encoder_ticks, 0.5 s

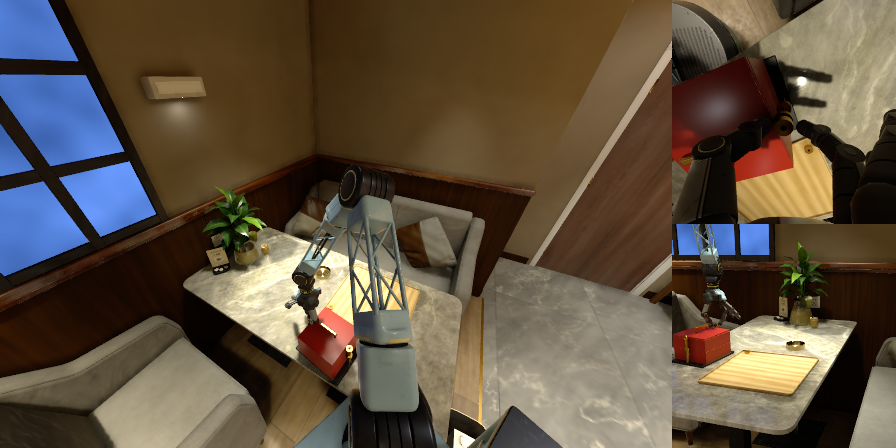R joints 37 51 28 118 -57 26 42, 601 -133 161, 0 0 -100, 99 -11 0, 34, tips 0 -30 176, 30 125 157, 0 27 178, -30 125 157. Torso joints 668. Base. Camera 12 151 1089, 67 -50 -55, -60 -80 0
2473,2628,2370,3390,1394,2346,2531,34,0,-30,176,30,125,157,0,27,178,-30,125,157,668,0,0,2048

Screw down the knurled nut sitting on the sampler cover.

2564,2675,2485,3393,1263,2426,2011,34,0,-29,176,30,125,157,0,27,178,-30,124,157,667,0,0,2048
